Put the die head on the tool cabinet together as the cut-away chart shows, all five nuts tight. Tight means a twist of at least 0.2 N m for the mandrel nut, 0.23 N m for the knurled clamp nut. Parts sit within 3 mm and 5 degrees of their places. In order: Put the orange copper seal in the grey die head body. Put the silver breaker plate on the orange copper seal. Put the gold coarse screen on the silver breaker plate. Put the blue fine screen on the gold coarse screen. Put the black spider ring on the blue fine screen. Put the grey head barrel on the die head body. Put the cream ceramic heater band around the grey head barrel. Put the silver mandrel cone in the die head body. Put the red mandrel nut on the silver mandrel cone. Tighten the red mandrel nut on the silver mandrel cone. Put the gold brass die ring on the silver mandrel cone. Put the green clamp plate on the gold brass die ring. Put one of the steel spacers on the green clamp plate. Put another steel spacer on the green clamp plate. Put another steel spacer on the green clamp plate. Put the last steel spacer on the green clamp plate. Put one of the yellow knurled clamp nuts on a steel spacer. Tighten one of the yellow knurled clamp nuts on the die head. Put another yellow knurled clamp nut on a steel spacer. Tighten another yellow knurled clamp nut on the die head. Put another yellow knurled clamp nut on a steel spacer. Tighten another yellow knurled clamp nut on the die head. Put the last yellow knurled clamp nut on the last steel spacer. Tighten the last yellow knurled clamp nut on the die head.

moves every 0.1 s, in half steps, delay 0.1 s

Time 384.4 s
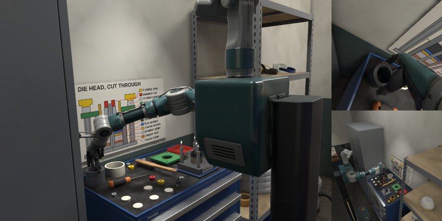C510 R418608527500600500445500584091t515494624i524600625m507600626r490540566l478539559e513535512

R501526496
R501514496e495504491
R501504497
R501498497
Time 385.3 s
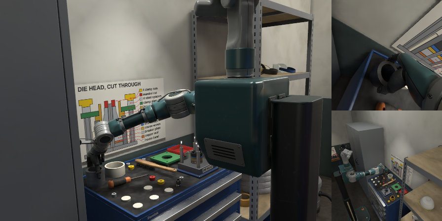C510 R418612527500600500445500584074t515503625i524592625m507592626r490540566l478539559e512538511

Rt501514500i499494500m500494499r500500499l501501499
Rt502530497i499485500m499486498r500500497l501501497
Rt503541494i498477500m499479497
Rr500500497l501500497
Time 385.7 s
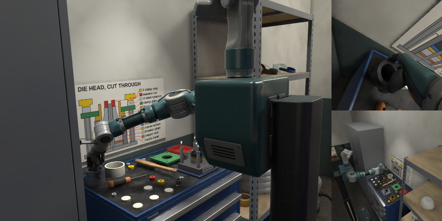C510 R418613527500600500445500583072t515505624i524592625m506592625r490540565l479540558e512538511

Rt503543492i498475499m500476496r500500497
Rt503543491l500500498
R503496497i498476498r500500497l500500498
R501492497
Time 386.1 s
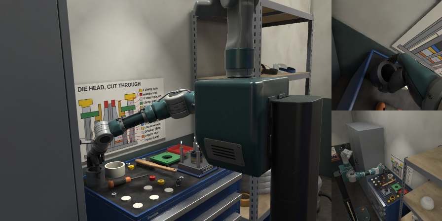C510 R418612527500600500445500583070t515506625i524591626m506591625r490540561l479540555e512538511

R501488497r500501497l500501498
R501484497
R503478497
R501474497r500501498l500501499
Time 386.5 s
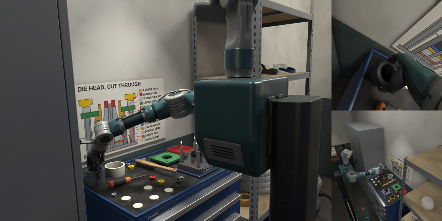C510 R418612527500600499445501584070t515505625i524591626m506591625r490541558l478541552e512537512

hold
R501478496
Rm500477496r500502499
hold
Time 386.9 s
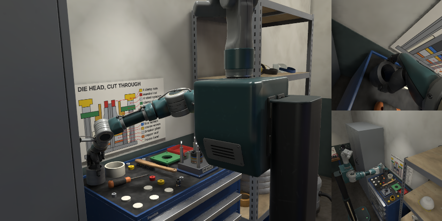C510 R418610527500600499445500584070t515505625i524591626m506591625r490542556l478541551e513536512

R503488497
R503474497
R504452499
R514428503
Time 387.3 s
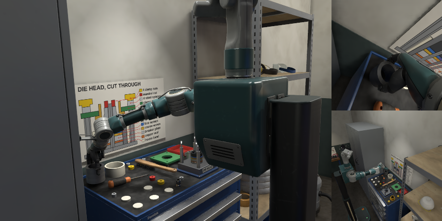C510 R418607527500600500445500584070t515505625i524591626m506591625r490543556l478542551e513534513

R530416506
R560420512
R587436517e574446558
R606450521e583456559
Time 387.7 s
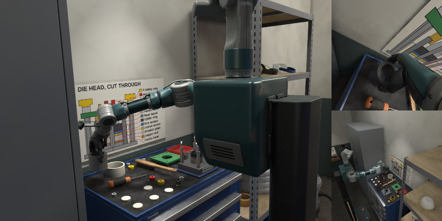C510 R426593529500600500445500583070t515505625i524591626m506591625r490543556l478542551e525524523

R608456522e592464554
R608464522e594474547
R606466523e595480540
R605468519e597482533
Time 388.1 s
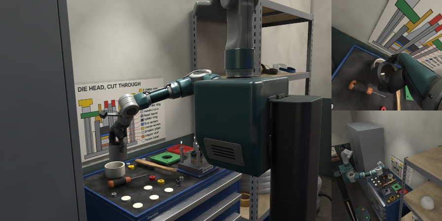C510 R446586534499600500445499584070t515505625i524590626m506591625r490543556l478542551e540518531

R603464520e599482526
R606464521e601484519
R609464524e609490513
R610464526e617490506
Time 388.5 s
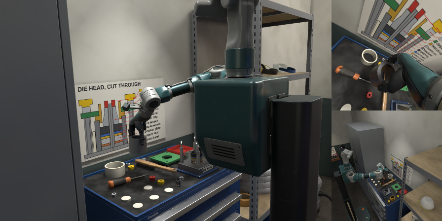C510 R468580539499600500445500584070t515505625i524590626m506591625r490543556l478542551e562515537

R610464526e616496498
R609464524e615500490
R608464522e619506482
R607462518
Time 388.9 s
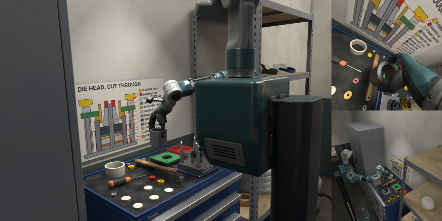C510 R494574546499600500445500584070t515505625i524590626m506591625r490543556l478542551e593514536

R605464519
R603468520
R602478522
R595510521
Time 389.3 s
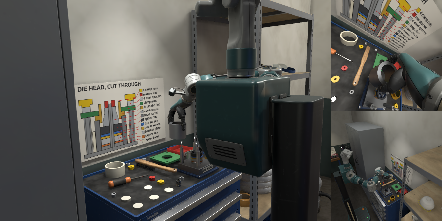C510 R513569550499600500445500584070t515505625i525590626m506591625r490543556l478542551e611518530

R583542518
R555566512
R527570505
R508556497
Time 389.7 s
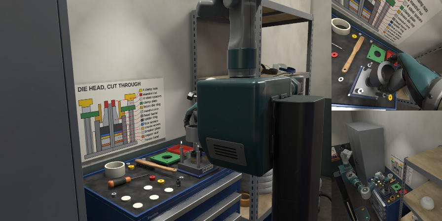C510 R531579555500600499445500584070t515505625i524590626m506591625r490543556l478542551e627527521

R502534495
R500514494
R502502495
hold
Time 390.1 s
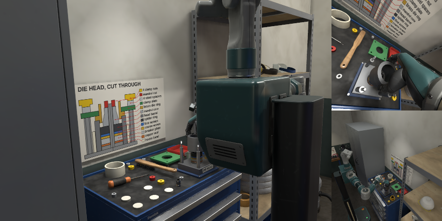C510 R532588555500600499445500583070t515505625i525590626m506591626r490543556l478542551e627528521

R501492496
hold
hold
hold
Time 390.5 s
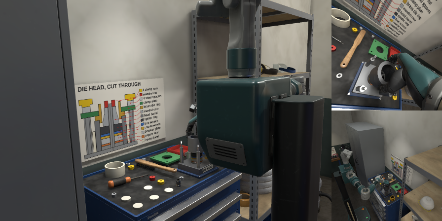C510 R532588555500600500445500584070t515505625i525590626m506591626r490543556l478542551e627528521

R500494494503500497500
R499498492504500494500
R499500492
R500500494
R501502496
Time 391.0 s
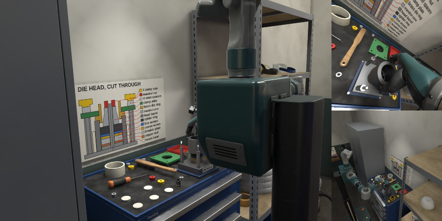C510 R532589554502600501445500584070t515505625i525590626m506591626r490543556l478542551e626528522

R501502496
hold
hold
R499492496
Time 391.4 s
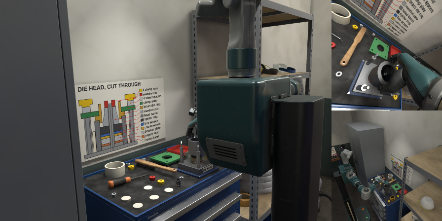C510 R532591554502600501445500584070t515505625i525590626m506591626r490543556l478542551e626528522

hold
R501494496
R501506496
R501522496
R501532496
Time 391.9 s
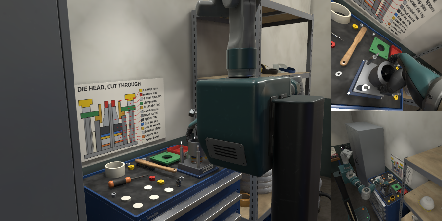C510 R532593554502600501445500584070t515505625i525590626m506591626r490543556l478542551e626528522

R501532496
R501526496t502544490i496475498m501476496l500500499
R501520496t502540491i496479498m501479496
R500508494t501539492
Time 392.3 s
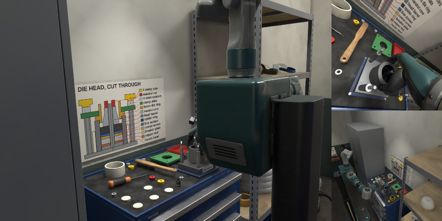C510 R532601554502600501445500584068t515506625i524589626m506590626r490544556l478542551e624529523

R501498496t501539492i497480498m501479496
hold
Rt502543491i497477498m501477496
R502502495t501534495i497483499m501482497
R501502496t500512500i499494500m500494500
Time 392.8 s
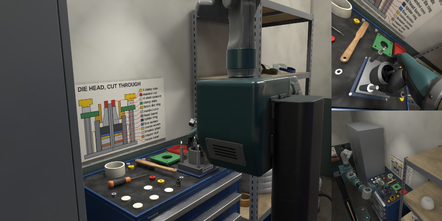C510 R532602554502600501445500583070t515505625i524589625m506590626r490544556l478541550e624529523

Rt500499500i500501500m500501500
R501502497t500499500i500501500
Rt500499500i500501500m500501500
Rt500499500i499502500m500501500
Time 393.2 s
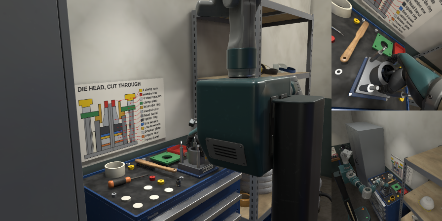C510 R532602554502600501445500584075t515502624i525592625m506593626r490544556l478541550e624529524

Rt500495500i499505500m500505500r500499501l500499501
Rt500490499i499508500m500511499r500497503l501497503
Rt500493500i500507500m500508500r500496505l500499504
R501498496t500497500i500502500m500502500r500498506l501499503
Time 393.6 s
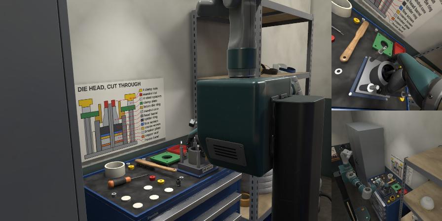C510 R532603554502600501445500584092t515494624i524600625m506602625r490541559l478539553e624529524

Rt500501500i500498500m500497500l501500505
R499496496i500498500
R499490498t500501500m500498500r500500502l500500503
R499470498r500500502l500500502
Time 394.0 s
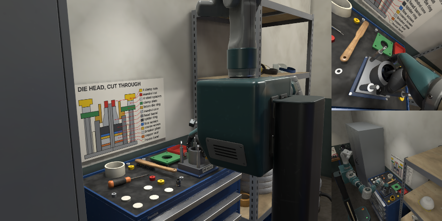C510 R532602554502600501445500584089t515495624i524598625m506599625r490540563l479539558e624529524

R497448497r500500502
R483418495r500500502
R464402496t500499500i500501500m500501500
R428418495
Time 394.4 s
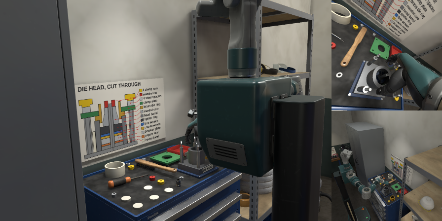C510 R530589554502600501445500584088t515495624i524598625m506599625r490540565l479539559e625528523

R393450492t500498500i500502500m500502500e405452554
R376488492e382450556
R375512495500500500500t500498500i500502500m500502500e376462545
R378530492t500499500
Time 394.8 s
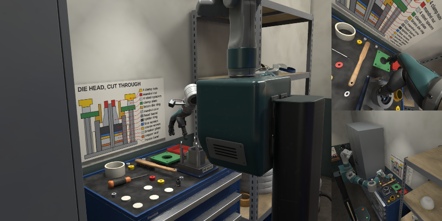C510 R508582553503600501445501583093t515493624i524601625m506600625r490540566l479539559e606520533

R378532493501500502500t500499500i500502500m500502500
R376534494t500499500
R374534493499500504500t500498500i500501500m500502500
R373534491e373514495
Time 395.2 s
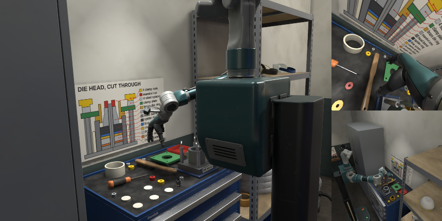C510 R478589552502600500445501583096t515491624i524603625m506603626r490540566l479539559e572519539

R373536491t500498500i500501500m500502500
R374536493
R376538494i500502500m500502500
R381536495
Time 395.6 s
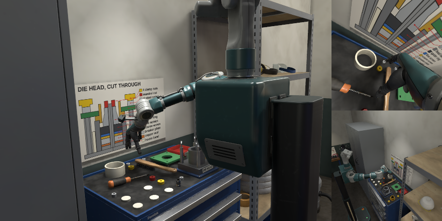C510 R455596551502600500445501583096t515489623i524603625m506604626r490540566l479539559e552522536

R391534493501500504500
R427536493t500499500e426538461
R464538496e459530475
R494528500e483518489
